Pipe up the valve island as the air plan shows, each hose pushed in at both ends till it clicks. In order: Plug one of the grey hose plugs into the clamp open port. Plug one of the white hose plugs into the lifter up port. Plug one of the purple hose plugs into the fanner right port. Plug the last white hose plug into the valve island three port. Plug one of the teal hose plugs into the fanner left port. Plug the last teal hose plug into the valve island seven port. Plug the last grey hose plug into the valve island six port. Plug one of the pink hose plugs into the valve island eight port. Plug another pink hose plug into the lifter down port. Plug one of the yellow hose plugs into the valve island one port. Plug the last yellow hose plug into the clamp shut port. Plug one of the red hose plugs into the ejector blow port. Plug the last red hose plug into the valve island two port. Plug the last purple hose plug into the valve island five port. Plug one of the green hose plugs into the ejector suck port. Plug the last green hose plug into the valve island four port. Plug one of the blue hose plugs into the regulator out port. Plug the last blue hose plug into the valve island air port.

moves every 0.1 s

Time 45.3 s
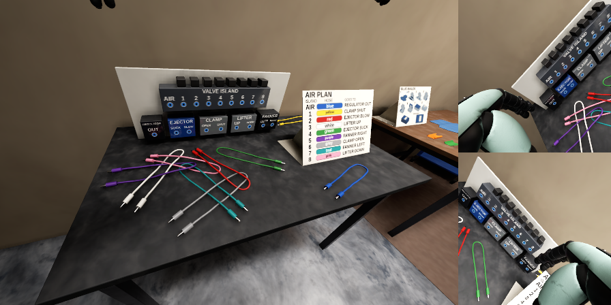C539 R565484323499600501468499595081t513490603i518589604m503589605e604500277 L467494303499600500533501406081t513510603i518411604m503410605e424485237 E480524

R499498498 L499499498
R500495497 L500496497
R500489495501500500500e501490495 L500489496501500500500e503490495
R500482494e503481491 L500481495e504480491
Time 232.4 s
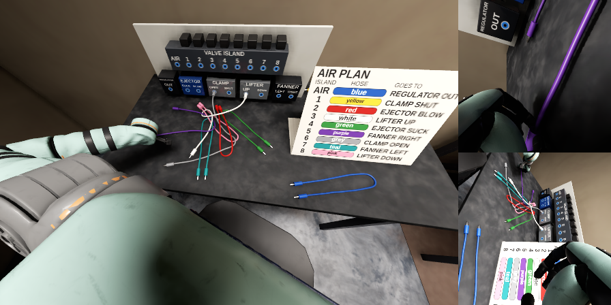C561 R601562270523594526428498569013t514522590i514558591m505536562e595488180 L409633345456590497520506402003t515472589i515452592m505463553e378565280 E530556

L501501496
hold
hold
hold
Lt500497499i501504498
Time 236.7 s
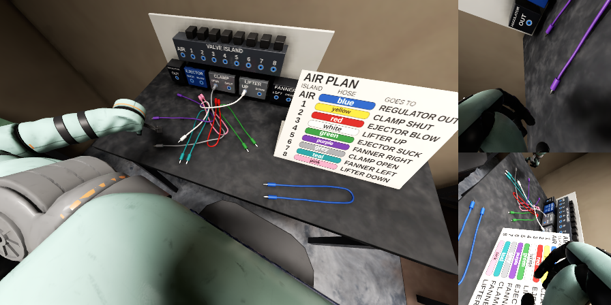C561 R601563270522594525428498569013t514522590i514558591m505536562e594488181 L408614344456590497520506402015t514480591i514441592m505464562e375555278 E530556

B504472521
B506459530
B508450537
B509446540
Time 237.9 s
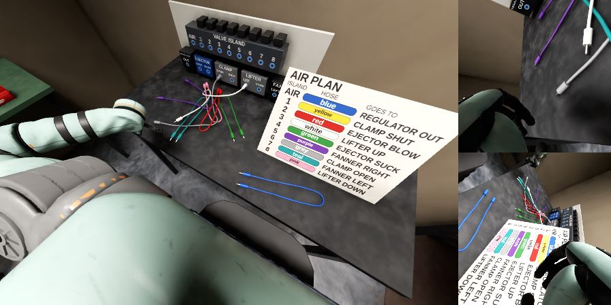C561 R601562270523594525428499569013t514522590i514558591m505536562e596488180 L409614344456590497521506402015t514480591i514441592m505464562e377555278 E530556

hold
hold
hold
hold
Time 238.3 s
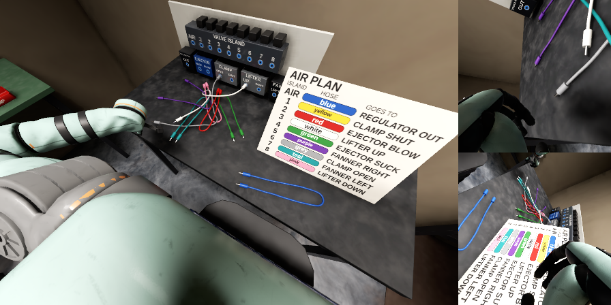C561 R601563270522594526428498569013t514522590i514558591m505536562e595488181 L409614344456590497520506402015t514480591i514441592m505464562e376555279 E530556

hold
hold
L502499502500502500500
L505499506500506502500
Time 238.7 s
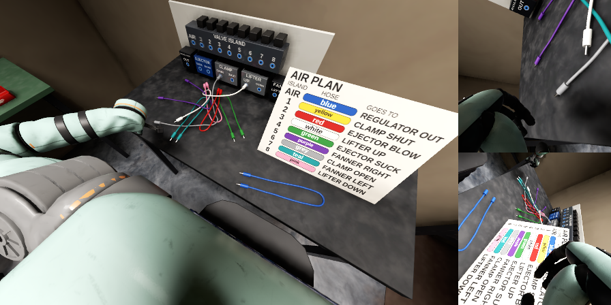C561 R601563270523594526428498569013t514522590i514558591m505536562e595488180 L410614345456590497519506402015t514480591i514441592m505464562e376555279 E530556

L509499512500510503500
L513499518500515505500e504500513
L517500524501520507500e505501515
L520498530501525510500e507498520
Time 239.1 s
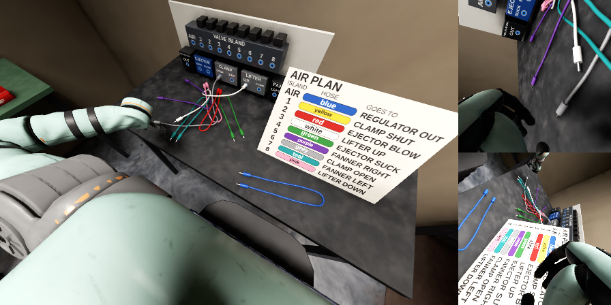C561 R601563270523594526428498569013t514522590i514558591m505536562e595489181 L415615353449586508496507400015t514480591i514441592m505464562e378555285 E530556

L522494535502530513500e508492522
Re499503499 L525491539504535517500e510490523
Re501500499 L526486542506539523500e511488524
Re502499499 L522482543509541531500e511488521
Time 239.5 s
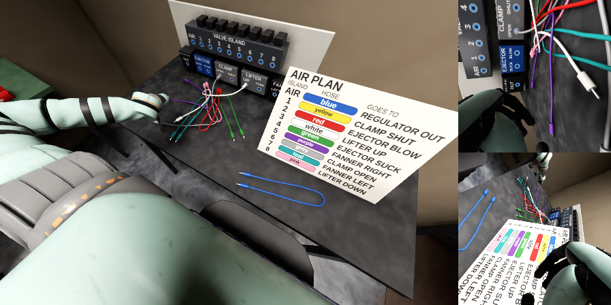C561 R601562270523594526428498569013t514522590i514558591m505536562e595488180 L425611371439568541446502416015t514480591i514441592m505464562e382550296 E530556

Re501500501 L518481541513542539500e509494517
L518481538517543547500
L521481534520543554500
L526482528522544560500
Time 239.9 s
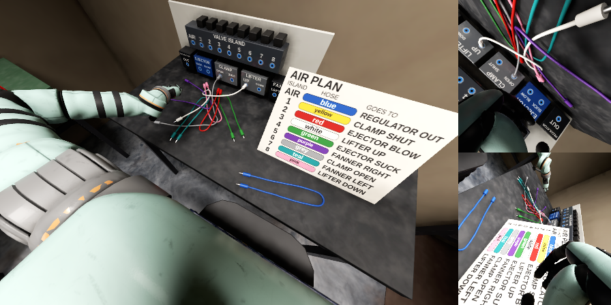C561 R601563270523594526428498569013t514522590i514558591m505536562e595489180 L433602391453511588416463460015t514480591i514441592m505464562e387549303 E530556

L531486520524544565500
Re500500501 L533493512527544570500e510496514
Re500500501 L532503505528544573500e510493514
Re500500501 L527514498529544575500e509493512
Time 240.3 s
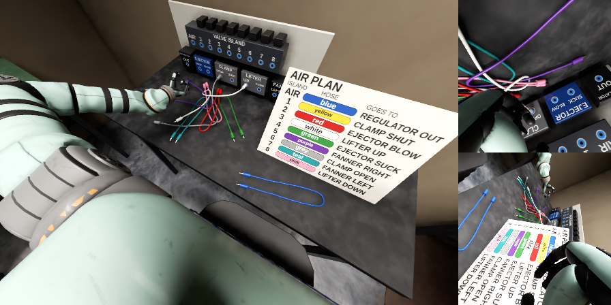C561 R601563270523594526428498569013t514522590i514558591m505536562e595489180 L450598398536465587472407475015t514480591i514441592m505464562e391548309 E530556

Re500500502 L517523493530545575500e509493511
L507528493527544572500e509492510
Re500502500 L498527497524541568500e509492511
L489522502521538563500e510491510
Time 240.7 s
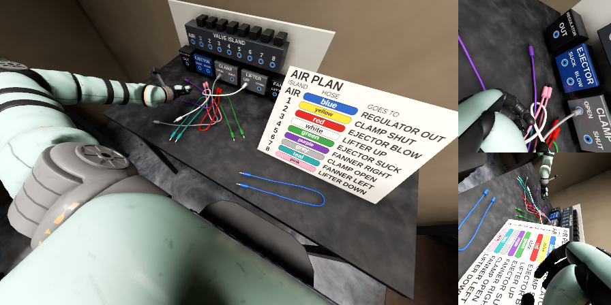C561 R601562270523594525428498569013t514522590i514558591m505536562e595488180 L455611394593521532537437432015t514480591i514441592m505464562e395544314 E530556

L479516507518536560500e510490510
L469512510515533558500e509491509
Re501499501 L460506512511530555500e508491508
L455499514509526551500e508491507
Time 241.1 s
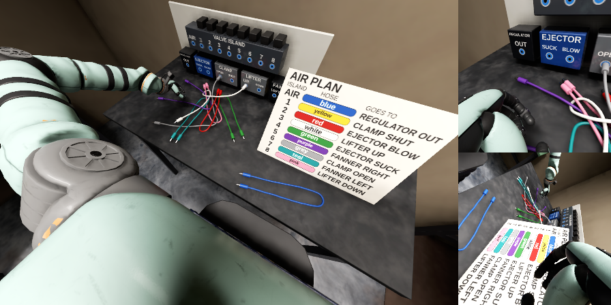C561 R601563270523594526428498569013t514522590i514558591m505536562e595489180 L441620398550586504527489404015t514480591i514441592m505464562e399541318 E530556

L455492515506522547500
L457486514504518542500
L460483512502515537500
L465482510501512532500
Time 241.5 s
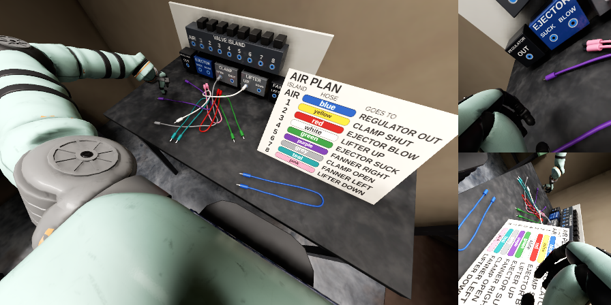C561 R601563270523594526428498569013t514522590i514558591m505536562e596489180 L419617405488599504498504400015t514480591i514441592m505464562e401538319 E530556

L471483508500509525500
L479484505500506519500
L486488503500503513500
L493493501500502507500e504497503
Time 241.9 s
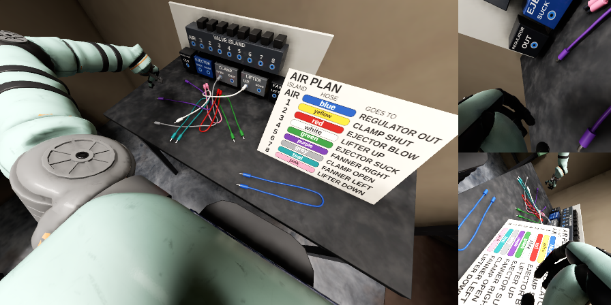C561 R601563270523594526428498569013t514522590i514558591m505536562e596489180 L409611408461592506488502401015t514480591i514441592m505464562e402536320 E530556

hold
hold
hold
hold
hold
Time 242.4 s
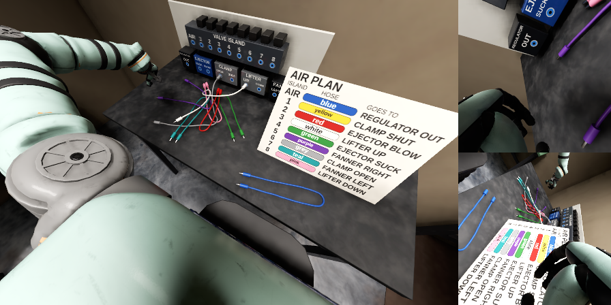C561 R601562270523594526428498569013t514522590i514558591m505536562e595488180 L407609408458590507486501401015t514480591i514441592m505464562e402534320 E530556

hold
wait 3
Lt500503505i500496506m500500506
Lt500512512i500485513m499493523
Lt500521513i502476512m498471538
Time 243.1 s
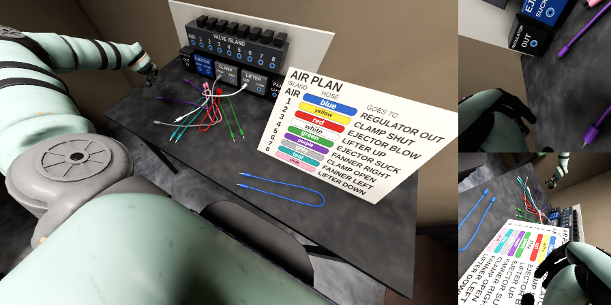C561 R601562270523594526428498569013t514522590i514558591m505536562e595488180 L407609408458590507486501401029t514487599i513430602m504462578e402534320 E530556

Lt499525507i503479506m499453535
Li503487500m499458519
Li502494499
Lt499505499m500487499
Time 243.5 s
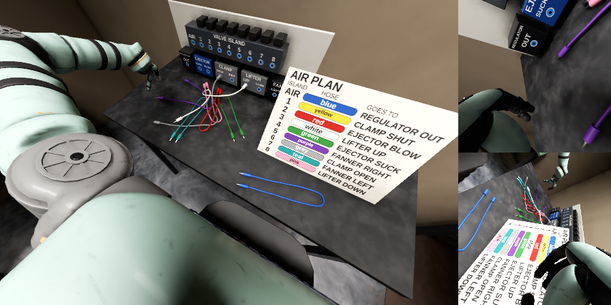C561 R601562270523594526428498569013t514522590i514558591m505536562e595488180 L407609408458590507486501401081t513509604i517412604m503416606e402534320 E530556

Li501499500
hold
L501499498t500491501i500505501m500506500
L501504498500500499500t500485501i500511501m500512500
